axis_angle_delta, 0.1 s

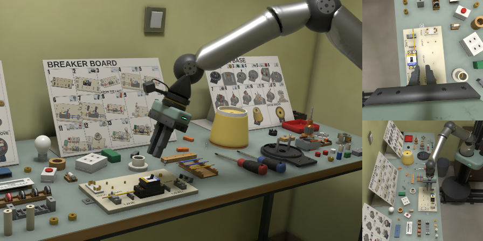R 714 21 106, 29 23 -93, 65 -76 1, 15. Camera 601 1122 500, 5 -96 -27, -99 -7 9

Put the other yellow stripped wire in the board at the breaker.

position: -3.0 -3.7 -0.1; rotation: 0.84 -0.54 -0.05 1.1
